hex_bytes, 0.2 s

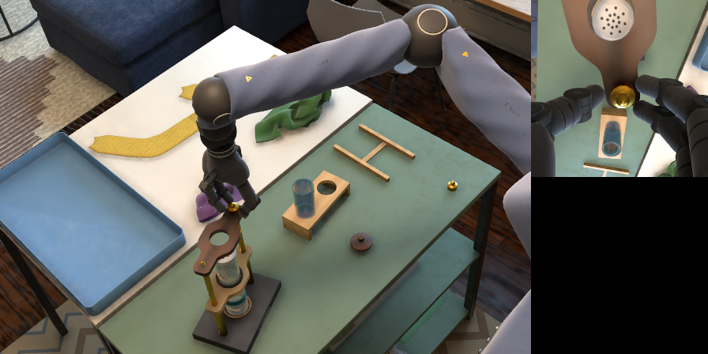R -215 1243 1060, -1 100 0, -82 -1 58, 31, tips 0 -27 177, 15 26 178, -15 26 178. Camera 1576, -8 73 67, 99 11 0

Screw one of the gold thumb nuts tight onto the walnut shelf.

7F880680380D7F836FCBE800800800800800800800800800
